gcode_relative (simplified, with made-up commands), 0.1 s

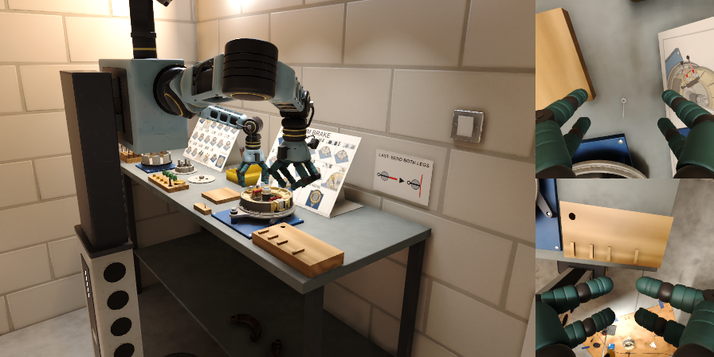R 301 -334 201, 0 0 -100, 18 -98 0, 20, tips 19 -18 109, 19 18 109, -19 18 108, -19 -18 109. L 499 170 63, 0 0 -100, 99 -17 0, 80, tips 18 48 131, 19 -48 131, -19 -49 131, -19 48 131. Base. Camera -308 -1103 527, 54 79 -29, 82 -57 0

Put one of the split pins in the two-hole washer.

T2 G91 G1 X0.0 Y0.0 Z0.0 A0.0 B0.0 C0.0 S58.0
T2 M100 (thumb) 0.0 -4.7 -7.2
T2 M100 (index) 0.0 5.8 -8.5
T2 M100 (middle) 0.0 4.4 -8.3
T2 M100 (ring) 0.0 -7.0 -8.5
